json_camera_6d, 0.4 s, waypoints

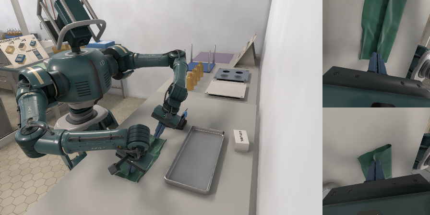R -104 212 729, -20 62 76, -86 -48 16, 2. L -18 118 893, -40 84 37, -86 -48 16, 2. Base. Camera 1440, -5 -88 -48
{"right": {"position": [-0.104, 0.212, 0.729], "rotation": [-0.467, 0.624, -0.627, -0.861, -0.482, 0.162], "gripper": 0.002}, "left": {"position": [-0.018, 0.118, 0.893], "rotation": [-0.315, 0.251, -0.915, -0.860, -0.483, 0.164], "gripper": 0.002}, "base": [0.000, 0.000, 0.000]}

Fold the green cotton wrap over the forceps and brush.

{"right": {"position": [-0.099, 0.215, 0.728], "rotation": [-0.468, 0.623, -0.627, -0.861, -0.483, 0.162], "gripper": 0.004}, "left": {"position": [-0.014, 0.122, 0.892], "rotation": [-0.316, 0.251, -0.915, -0.860, -0.483, 0.165], "gripper": 0.004}, "base": [0.000, 0.000, 0.000]}
